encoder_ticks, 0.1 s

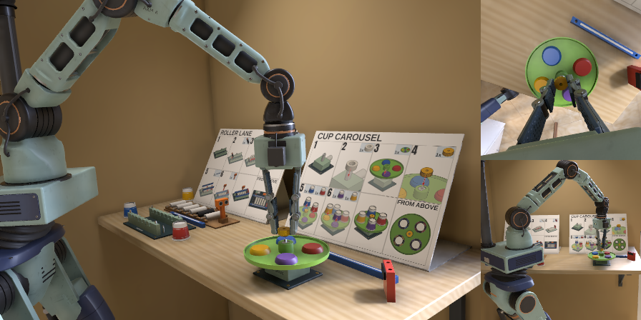R joints 18 46 16 86 -14 50 -76, 589 -74 912, 0 1 -100, 98 -21 -1, 25. Torso joints 392. Base. Camera 576 -923 1171, -8 99 -14, 100 7 -7
2256,2574,2227,3025,1886,2620,1183,25,392,0,0,2048

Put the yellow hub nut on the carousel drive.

2255,2577,2226,3024,1885,2617,1184,16,392,0,0,2048
